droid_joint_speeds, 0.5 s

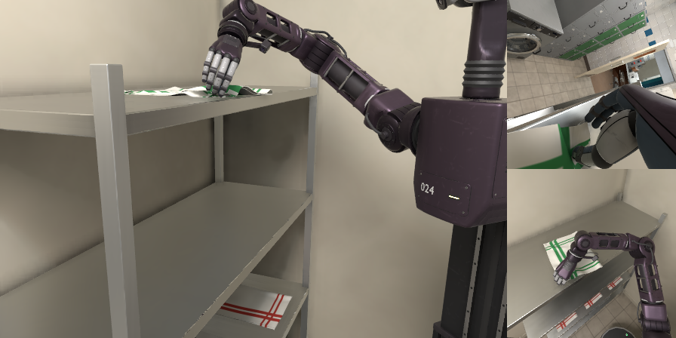R joints -16 122 35 91 145 -65 -63, 463 -273 1514, 36 -5 -93, 29 95 6, 33, tips 12 16 105, 17 61 106, 4 61 105, -10 62 102, -23 63 92. Torso joints 926. Camera 729 528 1552, -38 -89 -23, -92 39 1

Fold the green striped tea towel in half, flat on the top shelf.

[-0.06, 0.07, 0.03, 0.04, 0.01, 0.10, 0.05, 0.61, 0.002, 0.005, -0.001, 0.000, 0.000, 0.000, 0.000, 0.000, 0.000, 0.000, 0.000, 0.000, 0.000, 0.000, 0.000, 0.000]
